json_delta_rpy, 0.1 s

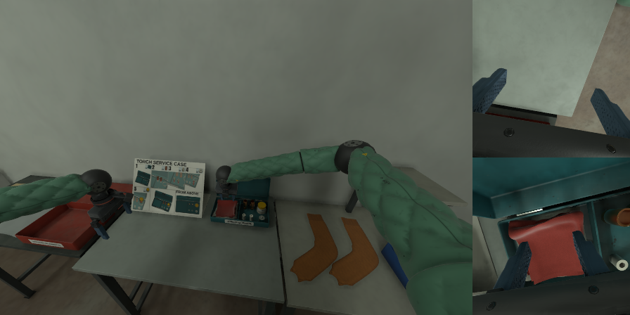R 815 16 85, 27 -4 -96, -18 -98 0, 55. L 602 460 173, 0 0 -100, -98 18 0, 110. Camera 155 1 719, 87 -4 -49, -5 -100 0

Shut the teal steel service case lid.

{"right": {"position": {"x": 0.6, "y": -4.9, "z": 12.9}, "grip": 0.53}}
